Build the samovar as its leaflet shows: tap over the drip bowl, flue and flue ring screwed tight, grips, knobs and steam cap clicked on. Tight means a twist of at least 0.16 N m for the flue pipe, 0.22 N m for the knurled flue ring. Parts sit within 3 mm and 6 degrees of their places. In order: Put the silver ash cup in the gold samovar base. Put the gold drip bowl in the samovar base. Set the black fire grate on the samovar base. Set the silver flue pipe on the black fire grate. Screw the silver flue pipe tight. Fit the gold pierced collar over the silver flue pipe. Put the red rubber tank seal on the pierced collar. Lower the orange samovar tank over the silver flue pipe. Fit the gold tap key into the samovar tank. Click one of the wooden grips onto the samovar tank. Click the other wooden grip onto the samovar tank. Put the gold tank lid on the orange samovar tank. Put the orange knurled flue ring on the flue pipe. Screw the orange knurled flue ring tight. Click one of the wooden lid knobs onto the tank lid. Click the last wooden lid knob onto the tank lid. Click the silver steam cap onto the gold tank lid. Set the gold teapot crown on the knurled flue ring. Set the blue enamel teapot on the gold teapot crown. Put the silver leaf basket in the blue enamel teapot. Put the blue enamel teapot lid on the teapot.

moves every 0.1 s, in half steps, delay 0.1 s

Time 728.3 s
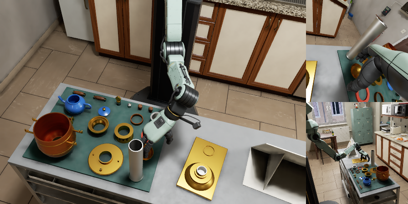C551 R510747395499600503413501452095t520499649i531613650m508613650r487549580e530708496

R446540514
R471536508
R492526503
R499514502
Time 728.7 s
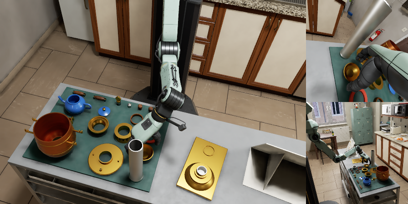C551 R501755398499600504413501452095t520499649i531613650m508613650r487549580e525711500

hold
hold
R500510500
R500522500
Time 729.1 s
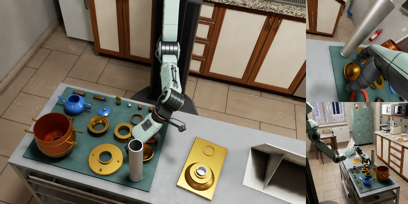C551 R501756398498600503412500452095t520499649i531613650m508613650r487549580e525712501

R498526499
R498522499
R498512499
hold
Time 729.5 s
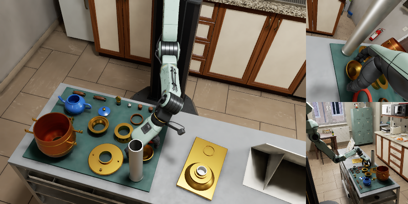C551 R500762398498600504412500452095t520499649i531613650m508613650r487549580e525712501

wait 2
Rt500501500i500499500m500499500
Rt500505500i500496500m500495500
hold
Rt500505500i500496500m500495500
